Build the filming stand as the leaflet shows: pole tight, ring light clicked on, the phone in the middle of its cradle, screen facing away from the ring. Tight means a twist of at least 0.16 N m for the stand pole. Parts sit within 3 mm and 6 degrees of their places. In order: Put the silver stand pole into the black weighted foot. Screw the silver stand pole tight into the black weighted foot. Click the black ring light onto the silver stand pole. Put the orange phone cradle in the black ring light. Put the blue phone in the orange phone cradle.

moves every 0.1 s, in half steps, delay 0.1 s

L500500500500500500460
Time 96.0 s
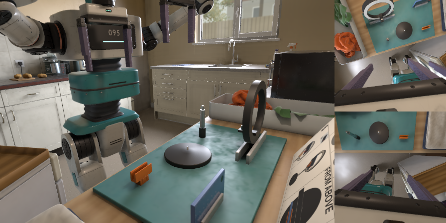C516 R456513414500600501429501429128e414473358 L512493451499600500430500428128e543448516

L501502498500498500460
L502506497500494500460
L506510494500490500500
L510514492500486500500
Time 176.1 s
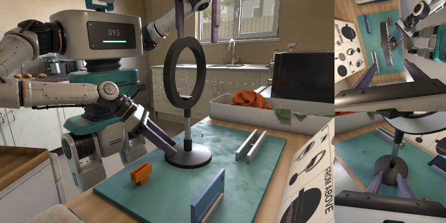C516 R504576397571570501501501400050e391515359 L524495414500600500419500558100e536450486

L516492572e522486570
L511498573e518486573
L511498573e517494570
L512498571
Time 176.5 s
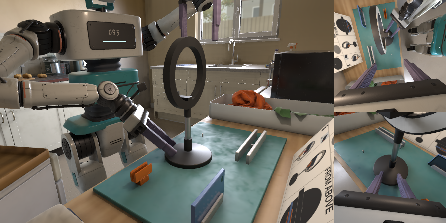C516 R504576397571570501501501400050e391515359 L527494430500600499419501558100e541448502

L513498565
L511498554
L508500540
L503502525
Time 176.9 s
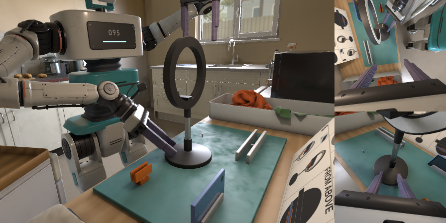C516 R504576397571570501501501400050e391515359 L529493442500600500419500558100e544450513

L502502511
hold
hold
hold
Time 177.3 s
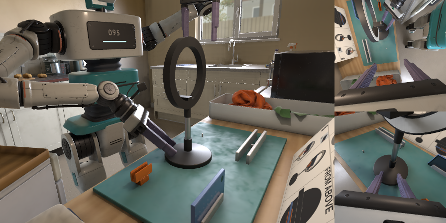C516 R504576397571570501501501400050e391515359 L529493444500600500419500558100e544450514

R496502500
R494494498
R493478500502502501500
R491460499502506501540
R486454491501516506500
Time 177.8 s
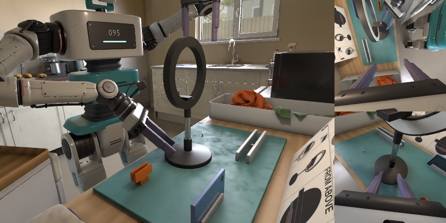C516 R502573397571571501500502400050e391513358 L530494444500600500419500558100e544450514

R480454483502524511500
R472464473504528512500
R464478463504530512500
R462490455504530512500
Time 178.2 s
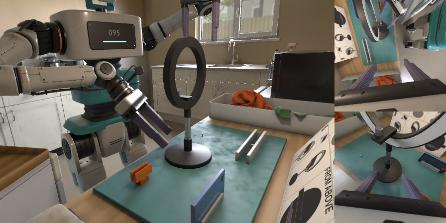C516 R497564393565576491482503402090e391509357 L530494444500600500419500558100e544450514

R463498453504528512500
R462502452503528514500
R459502453503530514500
R461502454502530511500
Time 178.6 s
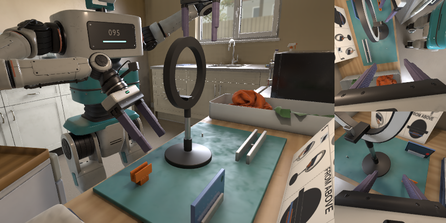C516 R488563383554582480460503408090e388507356 L530494444500600500419500558100e544450514

R460504455502528511500
R462504455502524511500
R467504458502518508500
R479510466
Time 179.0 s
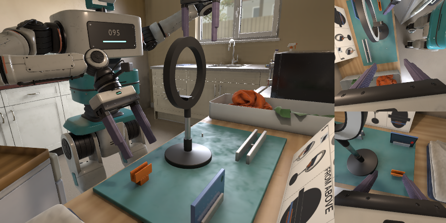C516 R480564373543586472443502418090e384505356 L530494444500600500419500558100e544450514

R488516474499504502500
R498516485
R504514493500500500500
R504508498
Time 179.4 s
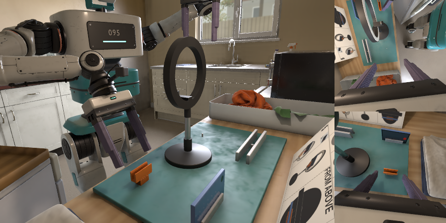C516 R478567368541587471441501419090e382505356 L530494444500600500419500558100e544450514

hold
hold
R504508498
R509518494
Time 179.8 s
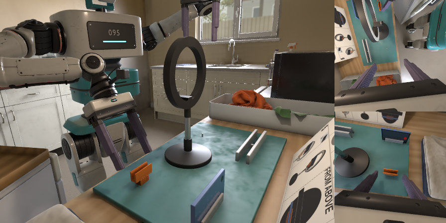C516 R479568368541587471441501419090e383506356 L530494444500600500419500558100e544450514

R513528491
R515532491
R516532489
R515530488
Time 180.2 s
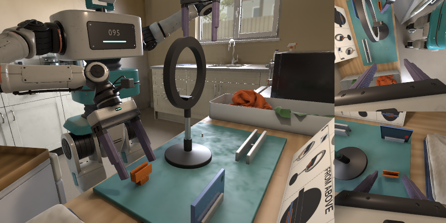C516 R482575365541587471441501419090e385509357 L530494444500600500419500558100e544450514

R511524490
R509518494
R505510496
R501504498
